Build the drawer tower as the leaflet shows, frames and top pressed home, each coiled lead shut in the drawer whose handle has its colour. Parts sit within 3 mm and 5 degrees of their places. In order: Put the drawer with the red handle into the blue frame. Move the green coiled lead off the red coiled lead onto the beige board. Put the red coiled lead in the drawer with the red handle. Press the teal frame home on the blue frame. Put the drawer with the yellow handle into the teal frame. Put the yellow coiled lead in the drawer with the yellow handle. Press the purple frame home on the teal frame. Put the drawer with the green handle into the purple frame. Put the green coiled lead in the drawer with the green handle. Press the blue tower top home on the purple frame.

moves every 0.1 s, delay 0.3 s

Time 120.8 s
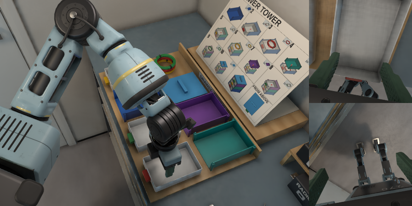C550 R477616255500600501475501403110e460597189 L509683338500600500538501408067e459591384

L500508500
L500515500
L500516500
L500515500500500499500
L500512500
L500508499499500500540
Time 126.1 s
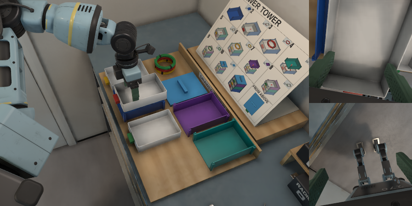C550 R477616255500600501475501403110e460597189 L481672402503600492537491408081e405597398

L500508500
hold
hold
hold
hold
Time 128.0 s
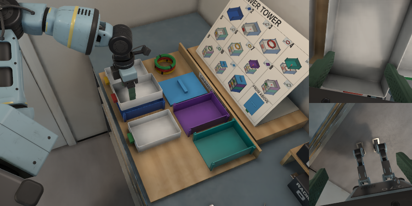C550 R477616255500600501475501403110e460597189 L479679404504600492537491408081e405599399

L499503501503500501500
L500504500505500502500
L501506499505500502500
L501507498504500502500
L500505499
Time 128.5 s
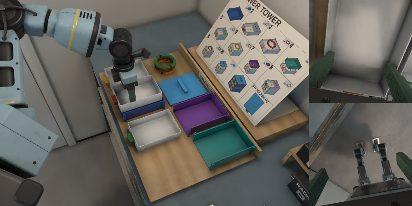C550 R477616255500600501475501403110e460597189 L479682405502600497537496407081e407598399

hold
L500500500
hold
hold
hold
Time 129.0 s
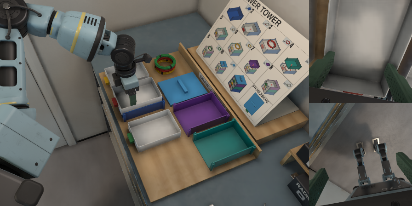C550 R477616255500600501475501403110e460597189 L479684404501600501537500407081e409598399

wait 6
L501505500
L502511501
L502513501
L502511501
L502508500
L502506501
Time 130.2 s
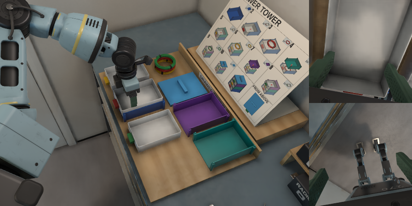C550 R477616255500600501475501403110e460597189 L480688404501600501537500407081e410599400

L502503501
L501502500
L500501500
hold
hold
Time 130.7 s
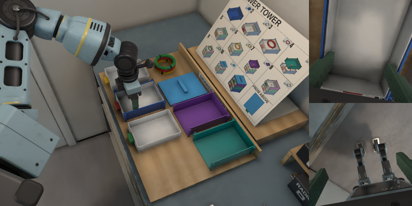C550 R477616255500600501475501403110e460597189 L481691405501600501537500407081e412600401

L500500500500500500490
L500500500500500500490
L500500500500500500495
hold
hold
hold
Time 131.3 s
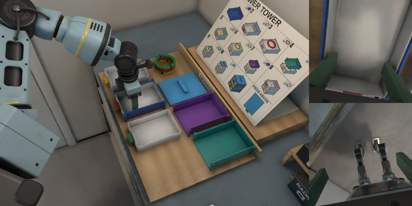C550 R477616255500600501475501403110e460597189 L481691405501600500537500407068e412600401

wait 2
L500489500
L500478500
L502474503501499499500
L505477508501498499500
L512482521501495498500
L521487533501492497540
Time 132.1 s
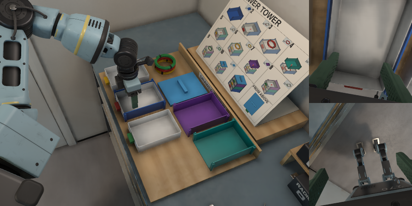C550 R477616255500600501475501403110e460597189 L481685405501600501538500407068e410598399

L526492543501491497540
L528496547502492497535
L529498549503492496500
L530499550503491496500
L531502550503491496500
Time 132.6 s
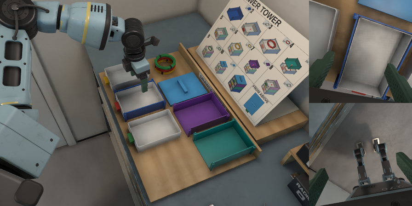C550 R477616255500600501475501403110e460597189 L493676424506600503550500413103e418603402

L530505548503492497500
L526507542503492497500
L520510534503492497500
L513511523503495498500
L508510513503497499500
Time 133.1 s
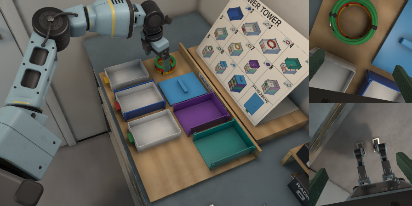C550 R477616255500600501475501403110e460597189 L509678449511599508563499423110e436618406

L504506507
hold
hold
hold
L500509500
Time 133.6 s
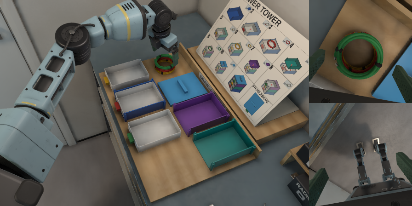C550 R477616255500600501475501403110e460597189 L513682456513598512568500426110e443626406

L500517500
L500518500
L501512500
L500506499
L500502500
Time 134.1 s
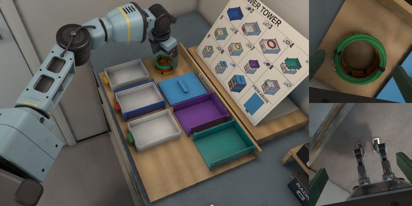C550 R477616255500600501475501403110e460597189 L513687456513598512568500426110e443627406

L500500500
L500500500500500500460
L500500500500500500460
L500500500500500500460
L500500500500500500460
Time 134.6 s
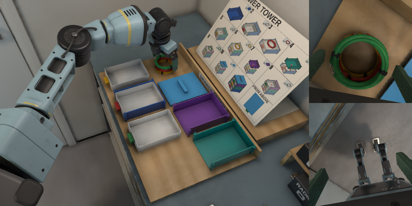C550 R477616255500600501475501403110e460597189 L513689456513598512568501426097e443628406

L500499500500500500490
L500492500500500500490
L500485500500500500490
L500483500
L499484500
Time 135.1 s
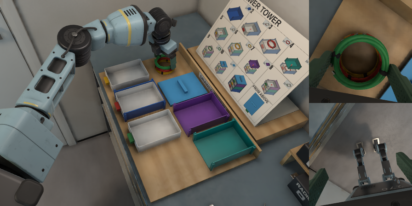C550 R477616255500600501475501403110e460597189 L513687456513598512568500426089e443627406

L499490500
L500497500
hold
hold
L501498487
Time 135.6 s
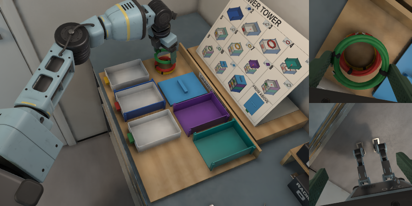C550 R477616255500600501475501403110e460597189 L513681456513598512568501426089e442625406

L501497471
L501494456
L502494445
L502494439499500500500
L502495438
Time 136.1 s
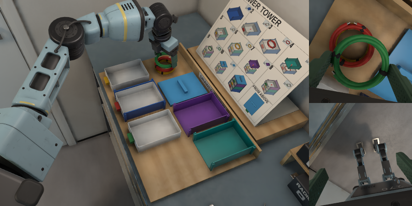C550 R477616255500600501475501403110e460597189 L514680445513598513568501427089e437618406

L503495439
L502496438
L502497438
L503498438e508493496
L503499439
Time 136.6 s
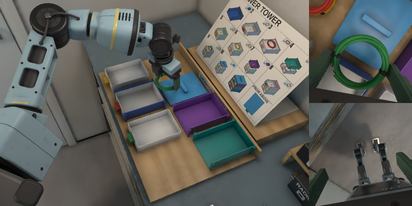C550 R477616255500600501475501403110e460597189 L514677408513598513568501427089e431608403

L503501439
L503503438
L503504439499500500500e527510497
L503506444e530506494
L503507450e531494487
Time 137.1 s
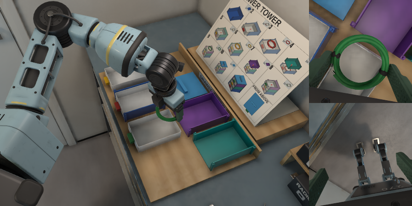C550 R477616255500600501475501403110e460597189 L514677377513598513568501427089e439607402

L504512451e533480478
L503521449e538477471
L502527458
L502530476
L502527490
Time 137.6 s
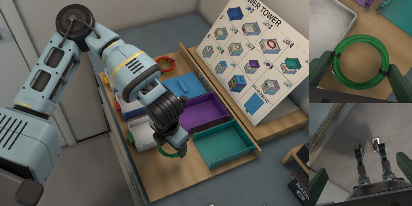C550 R477616255500600500475501403110e460597190 L515684348512598513568501427089e458602392

L501519497
L500510500
hold
L500501500500500500514
L501501500499500500512
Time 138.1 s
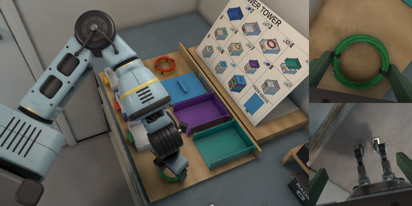C550 R477616255500600501475501403110e460597189 L515696341513598512568500427089e467602386

hold
L500500501500500500500
hold
hold
L500487501
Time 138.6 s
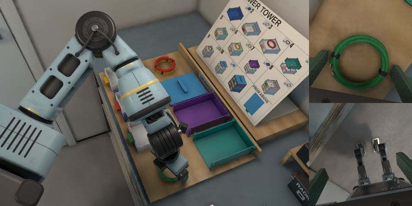C550 R477616255500600501475501403110e460597189 L515696341513599512568500427101e467602386

L500474504500499500500
L499468519500495500500
L498468536500491500509
L498474549500490500500
L497482555500490501500e465515522
L497487558501490501500e468509516
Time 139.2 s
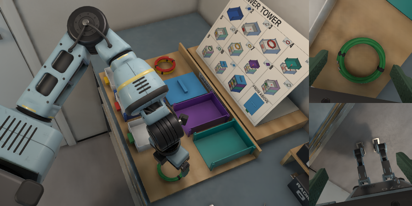C550 R477616255500600501475501403110e460597189 L515683349512598512573499432103e456602393

L498490560501490500500e471502510
L498494561501490500500e476497505
L497496562501490500500e481493501
L498497562501490500500e486495501
L498498561501491500500
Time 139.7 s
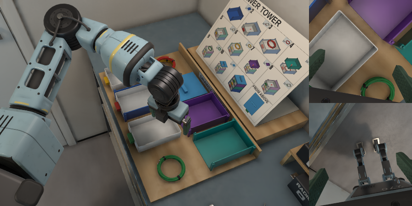C550 R477616255500600501475501403110e460597189 L515676381509599513584499446110e439607402

L498501561501491500500
L498502561501491500500
L498503562501490500500
L498504561501490500500
L498506560501490501500
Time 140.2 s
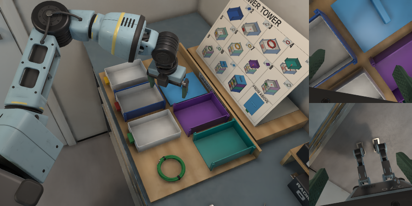C550 R477616255500600501475501403110e460597189 L514676411507599515592499461110e435607403

L498507560501490500500
L498508554501490500500
L498509545501491500500
L498511531501494500500
L499510519501496500500
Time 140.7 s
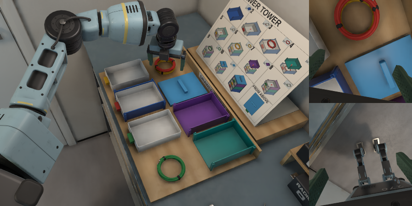C550 R477616255500600501475501403110e460597189 L514679447504599516598500481110e442619405

L500505509
hold
L500500500
hold
hold
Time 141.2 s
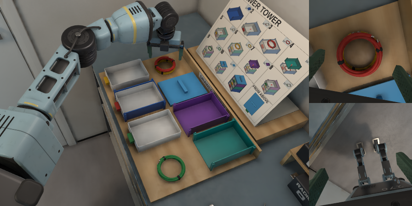C550 R477616255500600501475501403110e460597189 L513682456503599517599500487110e447627405

L501508500501500501500
L501516500
L500519500
L500517500
L500514499
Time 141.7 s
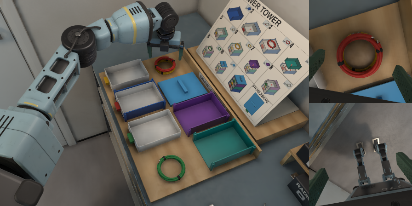C550 R477616255500600501475501403110e460597189 L513686456502598518599501487110e447629405

L500509500
L500504500
hold
hold
L500500500500499500460
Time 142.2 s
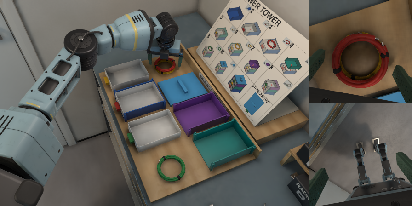C550 R477616255500600501475501403110e460597189 L513692456502598518599501487110e447631405

L500500500500499500460
L500500500500500500460
L500500500500501500460
L500498500500500500490
L500489501500500500490
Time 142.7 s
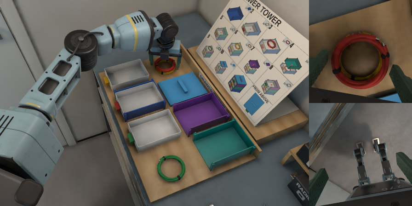C550 R477616255500600501475501403110e460597189 L513692456502598518599501488090e447631405

L500480501500500500490e502490499
L500476500
L500479499
L500487500
L500496500
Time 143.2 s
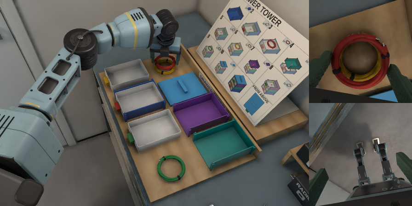C550 R477616255500600501475501403110e460597189 L513685456502598518599501488090e448628405

hold
hold
L497494492500499500500
L494488485500498500500
L489487477500498500500
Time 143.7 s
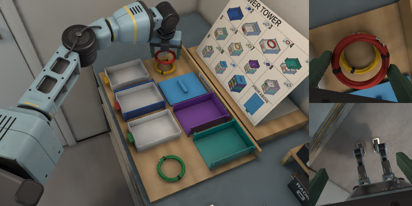C550 R477616255500600501475501403110e460597189 L513682456502598518599500488090e447626405

L484492469500497500500
L481495464499496500500e472465495
L477497457499496500500
L475499450499496500500
L474501446499495500500
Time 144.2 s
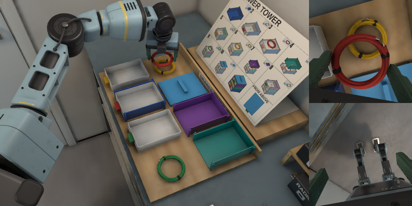C550 R477616255500600501475501403110e460597189 L508677444501598519600500492090e435611404

L475504447499495501500
L478507453499496501500
L483509461499496500500
L489510473
L494510484499499500500
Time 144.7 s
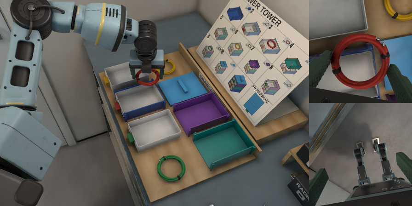C550 R477616255500600501475501403110e460597189 L492678415499598518600500501090e421596399

L497507493
hold
hold
hold
L500504500
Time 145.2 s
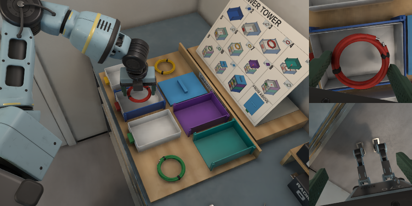C550 R477616255500600501475501403110e460597189 L488683407499599517600500504090e419595398

L500509501500499500500
L501515501
L501519500
L500519500
L499515500
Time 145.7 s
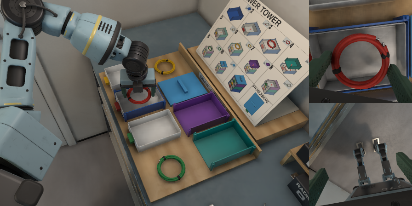C550 R477616255500600501475501403110e460597189 L488688407499599517600500505090e421596399

L500509500
L500505500
hold
hold
hold
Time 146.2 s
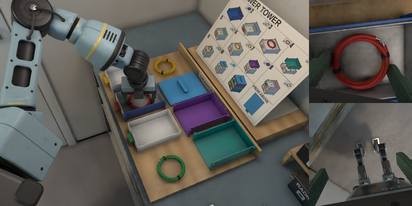C550 R477616255500600501475501403110e460597189 L488693407499599517600500505090e423598400

L499501500501501500500
L499502500
hold
L500501500499500500514
L500501500499500500511
L500501500500500500500
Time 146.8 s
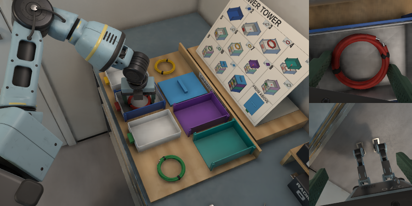C550 R477616255500600501475501403110e460597189 L488694407499598518600500504090e423598400

hold
hold
hold
L500487500
L501474499500501500500
L505467495500504500500
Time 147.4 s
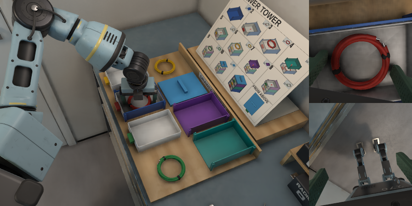C550 R477616255500600501475501403110e460597189 L488694407499599517600500504101e424599400

L513466490501509500500
L527470481501515500500
L540478471501520500460
L547486466502521500460
L549492465502521500460
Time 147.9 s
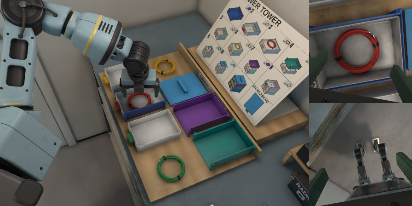C550 R477616255500600501475501403110e460597189 L492679404501598518600500494101e422595398

L545496467501519500460
L541498470501516499460
L540498470501516499468e537509493
L539499471501516499500e536496485
L540500471501516498500e536486477
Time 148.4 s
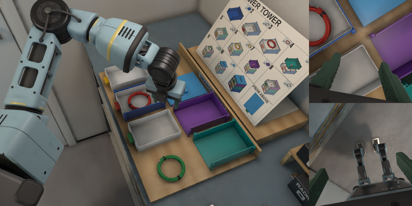C550 R477616255500600501475501403110e460597189 L517673385508598519590501457047e443605400

L543501468501517498500e538485472
L547503463500519498500e542490468
L550505461500521498500
L549507462500521498500
L544508466500520498500
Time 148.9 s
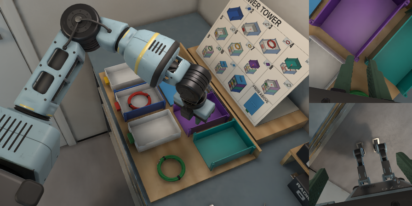C550 R477616255500600500475501403110e460597190 L541674366516597517570501429022e465600386

L536509472501518498500
L526509480501514498500
L516509488500509498500
L507505495
hold
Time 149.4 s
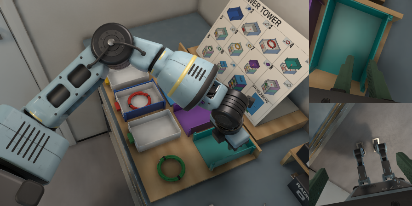C550 R477616255500600501475501403110e460597190 L562679349522597512542501409022e482603371

L501499500
hold
L500502500500501500500
L500511500
L500520501
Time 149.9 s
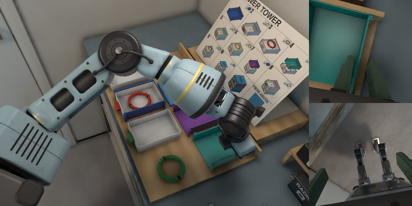C550 R477616255500600501475501403110e460597190 L564680348524597511539501408022e483604370

L500525501
L500525500
L500519500
L500512500
L499506500
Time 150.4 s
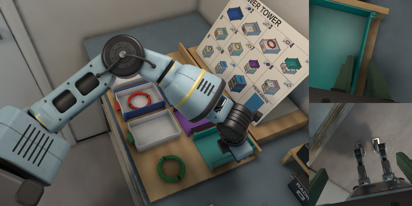C550 R477616255500600501475501403110e460597190 L564689348524597510538501408022e485608369

L500502500
hold
L500500500500500500478
hold
hold
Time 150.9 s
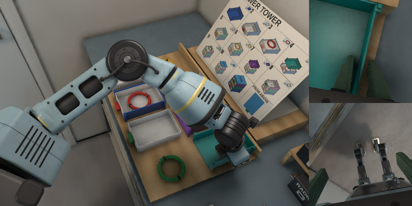C550 R477616255500600501475501403110e460597190 L564694348524597510538501408022e486609369

hold
L500498500
L500492500
L500484500
L500477500
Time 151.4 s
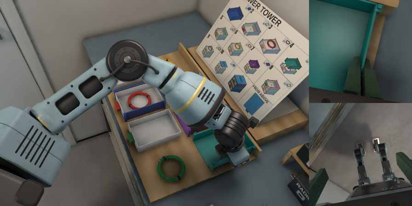C550 R477616255500600501475501403110e460597190 L564694348524597510538501408003e486609369

L500473500
L500476500500500500500
L500482500
L500491500
hold
